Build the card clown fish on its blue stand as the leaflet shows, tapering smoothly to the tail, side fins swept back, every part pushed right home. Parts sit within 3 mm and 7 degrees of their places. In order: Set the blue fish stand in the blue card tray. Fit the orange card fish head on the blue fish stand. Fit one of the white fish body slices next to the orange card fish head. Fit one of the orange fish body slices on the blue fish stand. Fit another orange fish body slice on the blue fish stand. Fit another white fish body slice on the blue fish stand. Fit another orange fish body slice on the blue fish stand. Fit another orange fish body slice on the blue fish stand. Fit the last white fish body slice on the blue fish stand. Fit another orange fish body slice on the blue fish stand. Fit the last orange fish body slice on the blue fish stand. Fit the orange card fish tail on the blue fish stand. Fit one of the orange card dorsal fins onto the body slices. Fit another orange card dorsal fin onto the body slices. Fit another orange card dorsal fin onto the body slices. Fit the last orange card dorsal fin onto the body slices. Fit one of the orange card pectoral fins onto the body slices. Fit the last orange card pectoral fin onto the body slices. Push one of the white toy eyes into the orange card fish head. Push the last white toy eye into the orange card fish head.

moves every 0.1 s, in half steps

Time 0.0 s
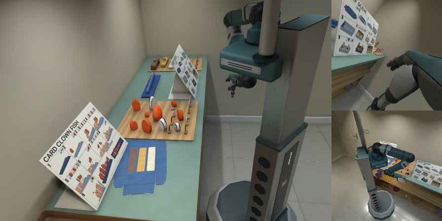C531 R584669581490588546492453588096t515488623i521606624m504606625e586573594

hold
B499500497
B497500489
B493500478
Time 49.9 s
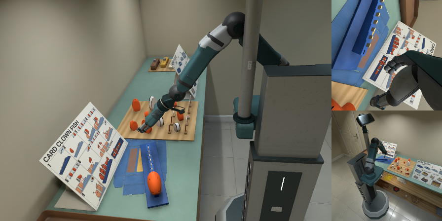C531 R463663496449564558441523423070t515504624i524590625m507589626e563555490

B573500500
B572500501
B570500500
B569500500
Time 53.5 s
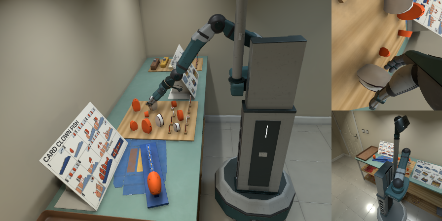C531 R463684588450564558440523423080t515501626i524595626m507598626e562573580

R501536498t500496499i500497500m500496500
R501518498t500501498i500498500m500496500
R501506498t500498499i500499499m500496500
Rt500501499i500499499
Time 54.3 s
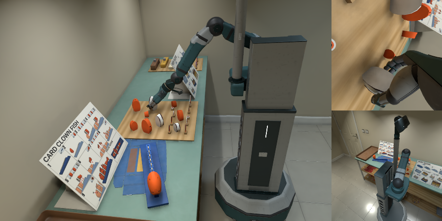C531 R463688587450564558440523423064t515508625i524588626m507587625e560576580

Rt500501499i500496500m500495500
Ri500496500m500495500
Rt500503500i500496500m500495500
Rt500505500i500496500m500495500
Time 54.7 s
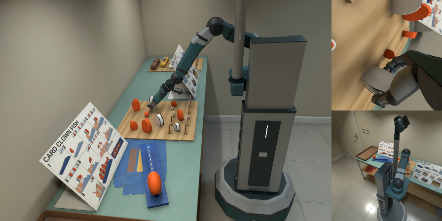C531 R463688587450564558440523423057t515510624i524583626m506581625e560576580

Ri500496500m500495500
Rt500504500i500495500m500495500
Rt500499500i500500499m500498500
Rt500503500i500499500
hold
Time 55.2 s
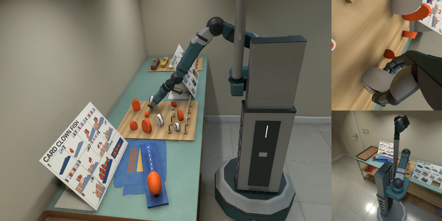C531 R463688587450564558440523423052t515512624i524581625m506578626e560576580

Rt500505499
R500500500498502499500t500504500i500498500
R499500502496504496500
R499500502492508489500m500498499
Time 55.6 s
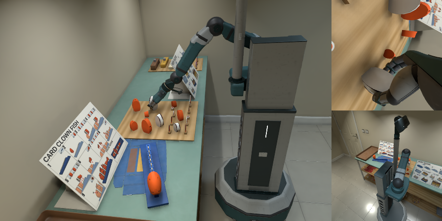C531 R463688588453567558439523424052t515512624i524581626m506578626e560576580

R497500501486514484500
R496500500481520479500
R495500502480522478500
R495500502481524479500
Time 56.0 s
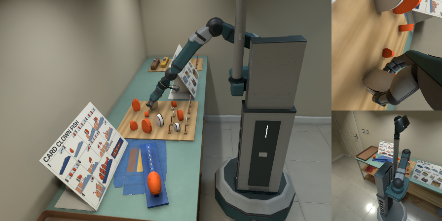C531 R463688588472580553431522431052t515512625i524580626m506578625e560577581

R495500502480526481500
R495502502480528481500
R495502502481528484500
R495502502482530486500
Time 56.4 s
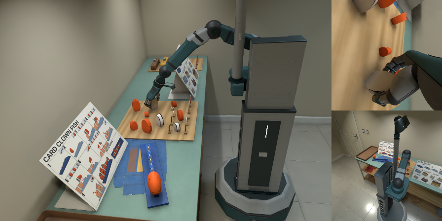C531 R463688588493589545421522443052t515512625i524580626m506578625e558580582

R496502504481532488500
R496502504483532489500
R496502504482532491500
R497504505484534492500
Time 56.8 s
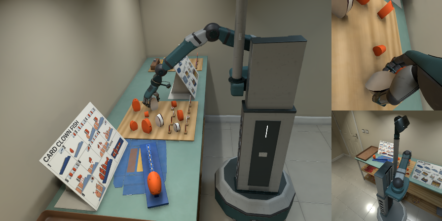C531 R463689588510594532411523461053t515512625i524580626m507579625e556584583

R497504505483534494500
R497504505485534495500
R498504504484534496500
R500504504484534496500
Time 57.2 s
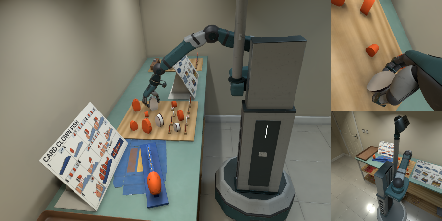C531 R462689588520597516404523482053t515511625i524580626m507579625e555586584

R499502506486534497500
R499504506485536499500
R500504504484536501500
R503504504486534502500
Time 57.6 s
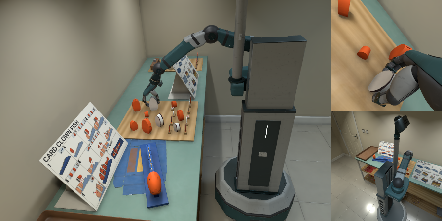C531 R462689588523597500403523505053t515511625i524580626m507579625e555587585

R502504505486534502500
R502504505486536502500t501505500i500500499
R502504505485536503500
R503504504485534503500
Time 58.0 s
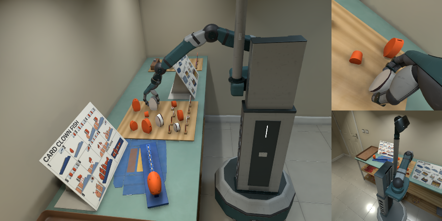C531 R463690589518597483407523528053t516511625i524580625m507579625e556586586

R503504504487532504500
R503502504488528505500
R503502504491522504500
R501502503492516503500
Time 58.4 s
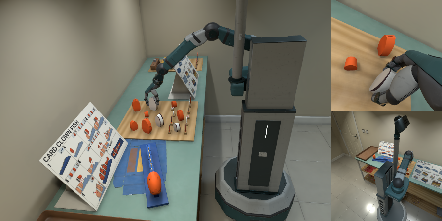C531 R463690589511595472413523544053t516511625i524580625m507579625e556584587

hold
hold
R503480499503494499500t499506499i500498500
R504458500504488496500t499511499i500496501m500494500
